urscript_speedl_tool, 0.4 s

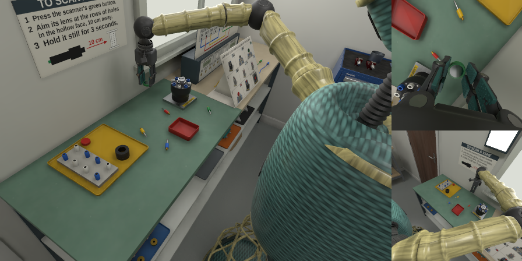R -171 548 942, 0 100 0, -97 0 23, 35. Camera 743, 7 66 75, 99 -10 0

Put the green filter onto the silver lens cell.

speedl(in_tool([-0.195, -0.140, -0.037, 0.02, -0.01, -0.23]), a=5)
rq_move(192)
